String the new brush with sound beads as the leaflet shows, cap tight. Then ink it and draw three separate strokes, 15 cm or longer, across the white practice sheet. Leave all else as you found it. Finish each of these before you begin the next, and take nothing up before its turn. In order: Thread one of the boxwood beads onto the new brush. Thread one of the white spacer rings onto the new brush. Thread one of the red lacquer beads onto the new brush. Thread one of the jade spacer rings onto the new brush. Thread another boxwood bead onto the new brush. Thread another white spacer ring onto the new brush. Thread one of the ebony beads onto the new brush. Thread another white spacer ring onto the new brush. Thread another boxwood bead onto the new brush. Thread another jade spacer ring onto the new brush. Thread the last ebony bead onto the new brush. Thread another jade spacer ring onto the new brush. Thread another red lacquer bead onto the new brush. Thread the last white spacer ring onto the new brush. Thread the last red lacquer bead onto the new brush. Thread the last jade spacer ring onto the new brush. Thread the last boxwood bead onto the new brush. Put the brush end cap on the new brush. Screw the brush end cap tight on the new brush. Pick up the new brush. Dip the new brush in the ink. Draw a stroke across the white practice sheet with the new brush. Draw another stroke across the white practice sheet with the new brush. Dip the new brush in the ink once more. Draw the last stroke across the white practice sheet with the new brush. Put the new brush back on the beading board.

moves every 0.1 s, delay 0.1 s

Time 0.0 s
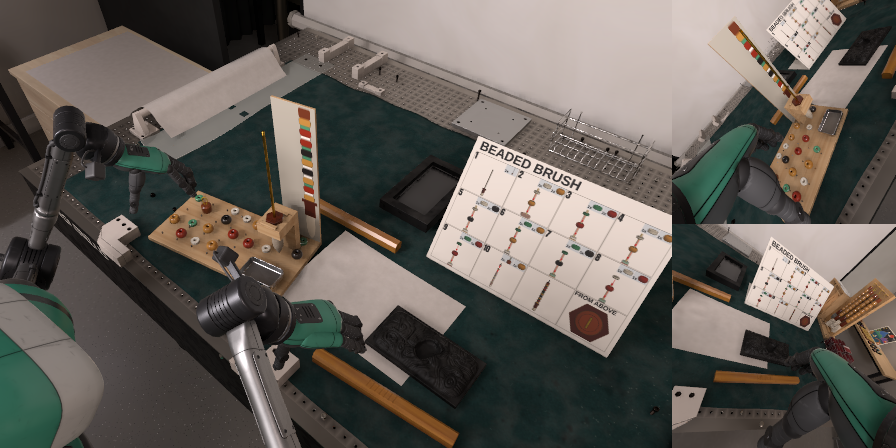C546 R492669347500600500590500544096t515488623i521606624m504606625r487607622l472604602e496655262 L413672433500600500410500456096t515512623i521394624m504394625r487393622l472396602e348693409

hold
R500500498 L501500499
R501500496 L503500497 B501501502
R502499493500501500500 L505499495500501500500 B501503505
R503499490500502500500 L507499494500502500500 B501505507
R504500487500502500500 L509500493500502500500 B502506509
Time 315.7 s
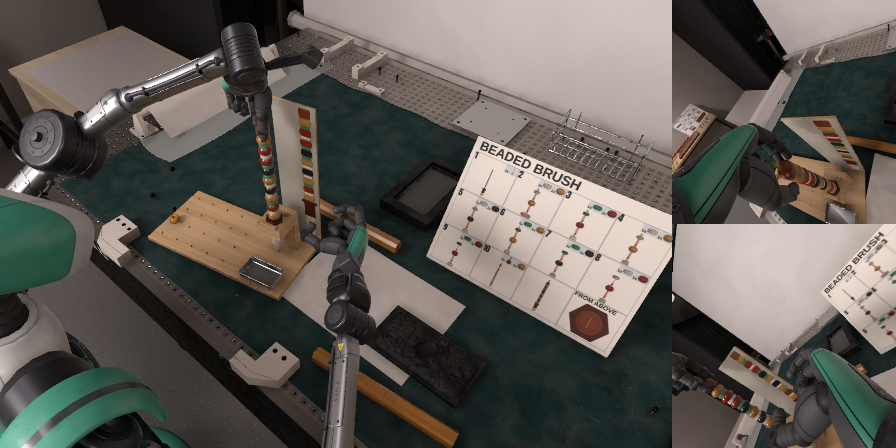C546 R494658408434500575575500566028t516517607i516577608m506544574r490540566l478539560e491674274 L467633439500600500521500402028t515476625i523434626m506432626r490460566l479461559e394619407

Lt500494500i500506500m500505500
Lt500494500i500507500m500506500
Lt500499499i500502499m500506499
Lt501493498i500506498m500503499
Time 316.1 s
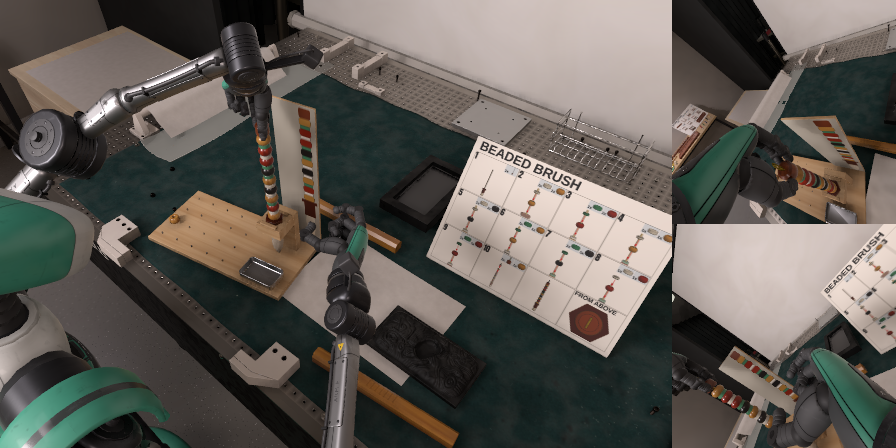C546 R494658408434500575575500566028t516517607i516577608m506544574r490540566l478539560e491674274 L467632439500600500521500402020t515473625i524438627m506437626r490460566l479461559e394619407

Lt502480494i499510497m500506497r500500498l500499498
Lt503469489i498515495m499511495r500500497l501500497
L500499500500502500500t502475492i497513496m499509496l501499497
L500499499500505500500i497513495r500500497l501499497
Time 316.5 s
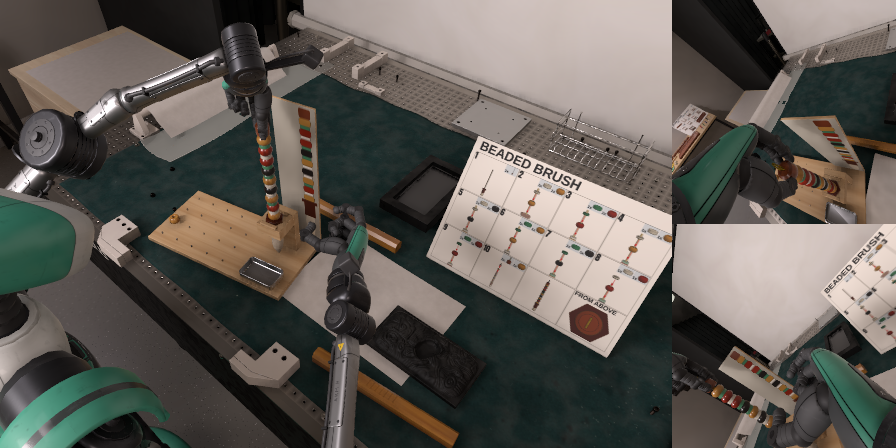C546 R494658408434500575575500566028t516517607i516577608m506544574r490540566l478539560e491674274 L467633439500600500521500402017t514471624i525439626m506438625r490460563l479461557e394619408

L500500499500510500500r500500497
L499500499500515500500t503477492l500500498
L499500500500518500500r500499497l500500498
L499499500500519500500
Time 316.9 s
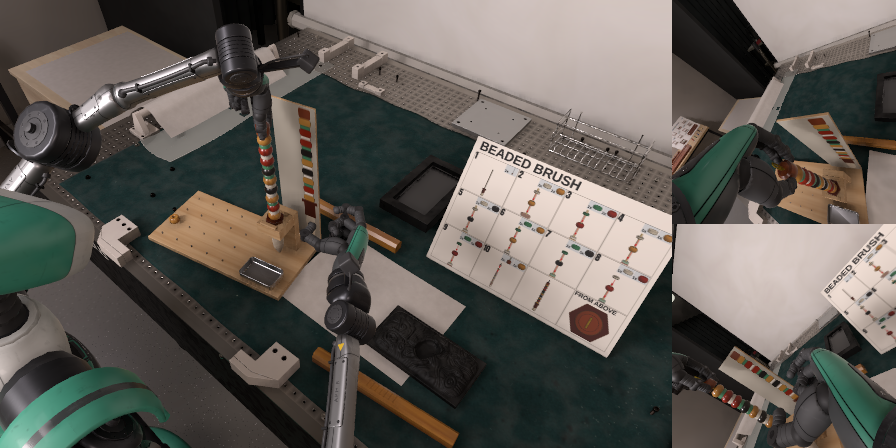C546 R494658407434500575575500566028t516517607i516577608m506544574r490540566l478539560e491674274 L467633439500600500505500400017t514471624i525439626m506438625r490460560l479460554e388617414

L500499500499518500500r500499497l500499498
L500500500499518500500
L500500500500519500500
L500499500500519500500t504477492i497514495r500499498l500499499
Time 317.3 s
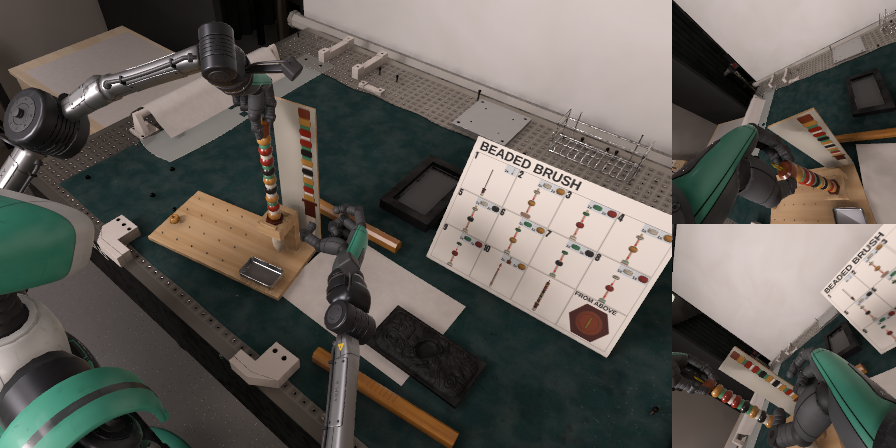C546 R494658408434500575575500566028t516517607i516577608m506544574r490540566l478539560e491674274 L467633439500600500478500402017t514471624i525439626m506438625r490459557l478459552e382617421

L500500500500518500500e485500514
L500500500499518499500e485500513
L500500499499519499500
L500500500500519500500t503476492i497515495m500510496r500499500
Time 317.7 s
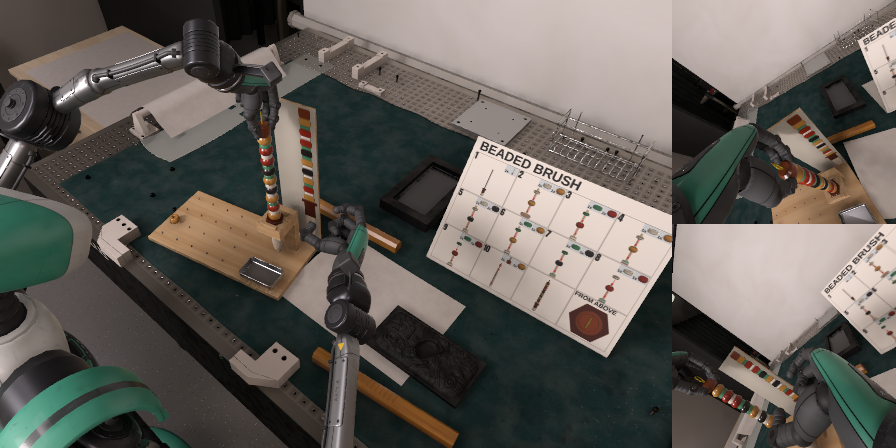C546 R493658407434500575575500566028t516517607i516577608m506544574r490540566l478539560e490674274 L467633439500600500450500413017t515471624i525439626m506438625r490458556l478458551e376618426

L500499500500519500500
L500500500500518500500t503477492i497514495m500509496
L499500499500518500500
L499500499500518500500
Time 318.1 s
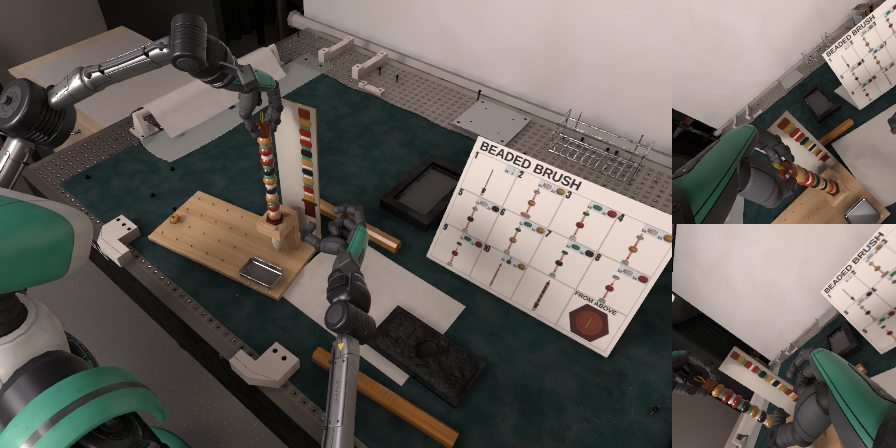C546 R494658408434500575575500566028t516517607i516577608m506544574r490540566l478539560e491673274 L467633439500600500431500427017t515471624i525439626m506439625r490457556l478458551e373620431

L499500500499519500500
L500500500499519500500
L500500500500518500500
L500499499500518500500t503476492i496515495e496505505
